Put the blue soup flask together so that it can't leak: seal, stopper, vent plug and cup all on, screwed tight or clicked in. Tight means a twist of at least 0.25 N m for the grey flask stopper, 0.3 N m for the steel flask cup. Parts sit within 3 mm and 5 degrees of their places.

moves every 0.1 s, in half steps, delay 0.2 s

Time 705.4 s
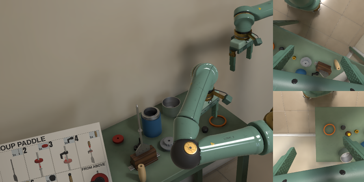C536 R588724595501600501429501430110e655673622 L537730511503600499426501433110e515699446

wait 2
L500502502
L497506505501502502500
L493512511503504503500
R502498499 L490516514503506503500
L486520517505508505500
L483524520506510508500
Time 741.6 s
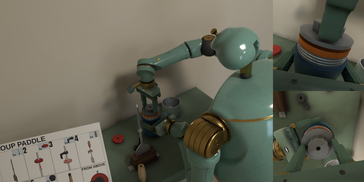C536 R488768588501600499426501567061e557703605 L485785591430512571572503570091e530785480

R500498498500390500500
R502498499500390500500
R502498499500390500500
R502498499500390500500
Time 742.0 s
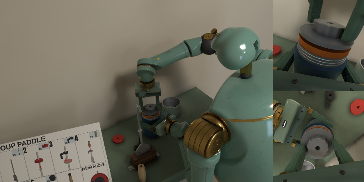C536 R487768588501600500400501493061e556701605 L485785591430512571572503570091e530785481

R502498499500394500500
R500500500500412500500
R500500500500434500500
R500498498500464500500e498504500
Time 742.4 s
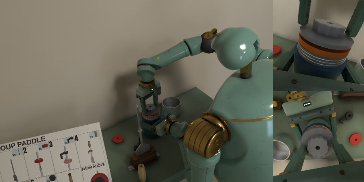C536 R487768588500600501434501425061e556699604 L485785591430512571572503570091e530785481

hold
hold
R502500500500500500466
hold
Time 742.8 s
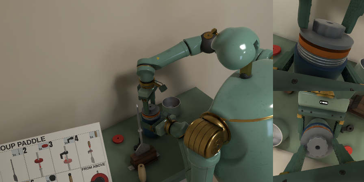C536 R486768587500600501460501408061e556699604 L485785591430512571572503570091e530785481

hold
hold
hold
hold
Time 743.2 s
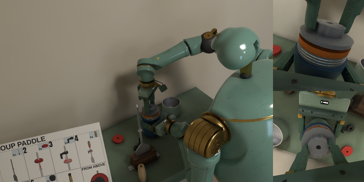C536 R486768588500600501460501408046e556699604 L485785591430512571572503570091e530785480

R500498498500524500500
R499500498500550500500
R499500498500574500500
R500500498500590500500
R500500500500598500500
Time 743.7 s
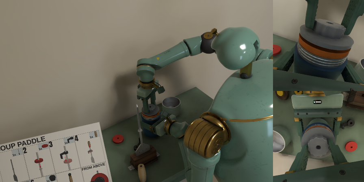C536 R486768588501600501440501420046e556700604 L485785591430512571571502570091e530785480

R500500500500598502500
R500500498500598502500
R499500498500600500500
R499500498500600500500
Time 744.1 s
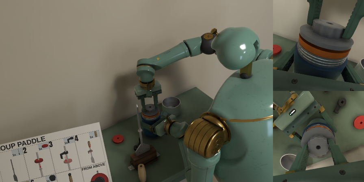C536 R487769588501600501403502476046e556701604 L485785591430512571571503570091e530785480

R499500498500598502500e503516505
R500500498500598502500
R500500498500598502500
R499500498500598502500
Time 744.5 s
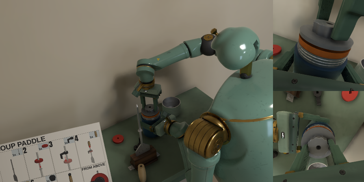C536 R488769588502600500411502545046e556702605 L485785591430513571571502570091e530785480

R499500498500598502500
R499500498500600502500
R500500498500600502500
R500500500500598502500
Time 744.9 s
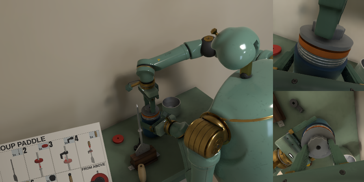C536 R488769587502600499462501592046e557705605 L485785591430513571571503570091e530785480

R500500500500598502500
R498500500500600500500e500520500
R498500500500600500500
R500500500500598502500
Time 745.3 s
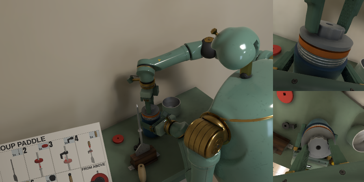C536 R488769587501600499531501595046e557707606 L485785591430513571571503570091e530785480

R500500500500598502500
R500500500500598502500
R500502500500600500500
R500502500500600500500
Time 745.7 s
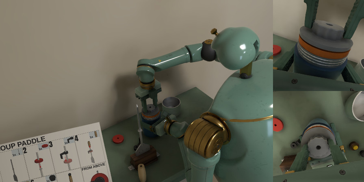C536 R488769586500600498586501552046e557710606 L485785591430513571572503570091e530785481

R500502500500598500500
R500502500502598500500
R500502500502596500500e500524498
R500502500500578500500
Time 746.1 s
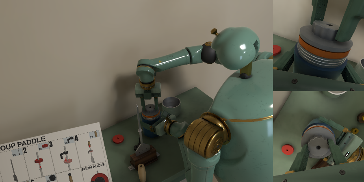C536 R487769586499600499599501483046e557713606 L485785591430512571572503570091e530785481

R500502500500558502500
R500502500500532502500
hold
hold
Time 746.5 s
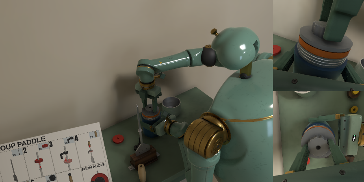C536 R487769586499600500578501437046e557716605 L485785591430512571572503570091e530786481

R500502500500514500500
R500502500500528500500
R500502500500542500500
R500502498500550500500
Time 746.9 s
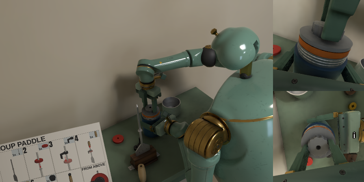C536 R486769586499600500572501430046e557717605 L485785591430512571572503570091e530786481

R500502498500556500500
R500502498500556500500
R500502498500556500500
R500502498500558502500
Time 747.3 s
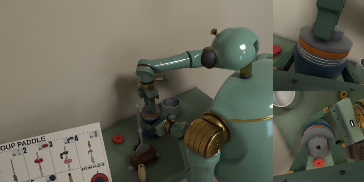C536 R486769587500600501542501409046e557718605 L485785591431512571572503570091e530786480

R500502498500558502500
R500500500500554500500
R500500500500544500500
R500500498500532500500
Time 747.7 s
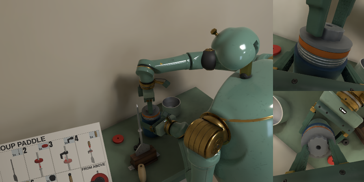C536 R486769587500600501502501400046e557721605 L485785591430512571572503570091e530786480

R500500498500518502500
hold
hold
R500500498500500500515
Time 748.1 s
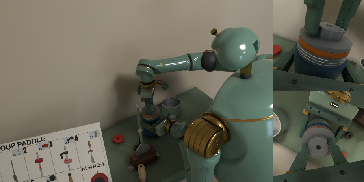C536 R486769587500600501482501402046e557722604 L485785591431512571572503570091e530786480

hold
hold
hold
hold
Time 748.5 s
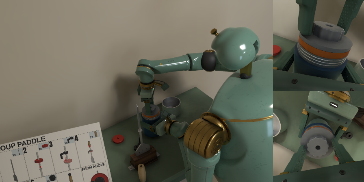C536 R486770587500600501482501402061e557722604 L485785591430512571572503570091e530786481

hold
R500498500500474500500
R500498500500446500500
R502498500500420500500
R502500499500402502500
R502498499500394502500
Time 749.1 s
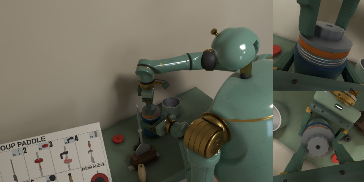C536 R486769587500600501500501400061e557721604 L485785591430512571572503570091e530786481

R502498499500394500500
R500498498500394500500e500486500
R500500498500392500500
R500500498500392500500
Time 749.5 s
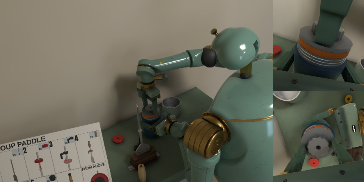C536 R487770586499600500567501426061e557717606 L485785591430512571572503570091e530786481

R500498498500392502500
R500498498500394502500
R502498499500394500500
R502498499500392500500
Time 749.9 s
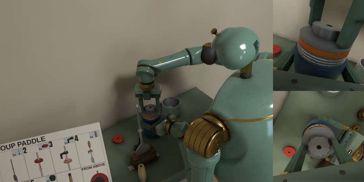C536 R487770586499600499600501494061e557713606 L485785591430512571572503570091e530785480

R500498500500392502500
R500498500500392502500
R502498500500396500500
R500498500500414500500
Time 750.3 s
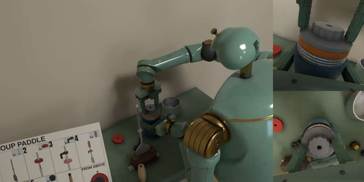C536 R488770586500600498575501566061e557710606 L485785591430512571572503570091e530785480

R500498500500438500500
R500498500500466500500
hold
hold
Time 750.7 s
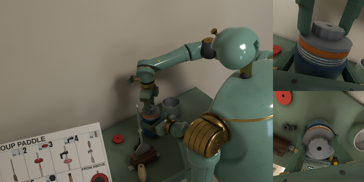C536 R488770586501600498523502597061e557707605 L485785591430512571572503570091e530785480

R502498499500502502467
hold
R500498498500500500500
hold
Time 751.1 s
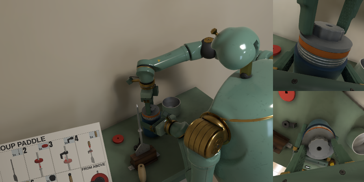C536 R488770587500600498518502598045e557707606 L485785591430512571571503570091e530785480

hold
hold
R502498499500522500500
R500498498500544500500e503514503
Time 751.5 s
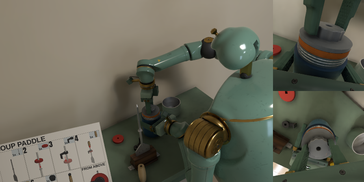C536 R488770587501600498518501598046e557707605 L485785591430512571571503570091e530785480

R500498498500556500500
R500500498500552500500
R500498498500534500500
R500498498
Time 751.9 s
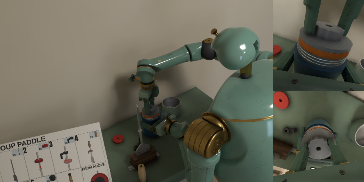C536 R488769586500600499542501591046e557709606 L485785591431512571572502570091e530786480

hold
hold
R500498498500516500500
R500498498500530500500
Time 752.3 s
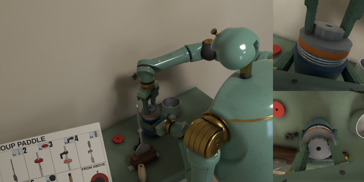C536 R488770586500600499555501584046e557709606 L485785591431512571572502570091e530786480

R500500498500524500500
R500500498500510500500
hold
hold
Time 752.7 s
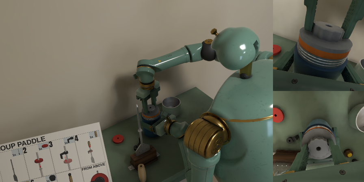C536 R488770586500600499566501575046e557710606 L485785591431512571572502570091e530786480

R500498498500516500500
R500498498500530500500
R500498498500524500500
hold
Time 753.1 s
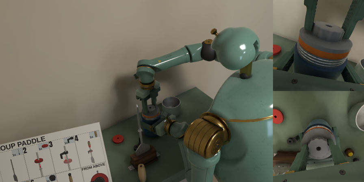C536 R488770586500600499569501572046e557710606 L485785591431512571572502570091e530786480

hold
hold
R500498498498502500515 L500498498500498502519
hold
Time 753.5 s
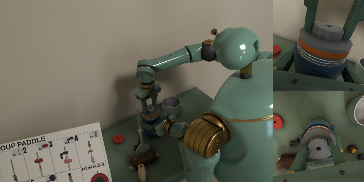C536 R488770586500600499576501565046e557710606 L485785591431513572572502569091e530786480

hold
L500500500
hold
hold
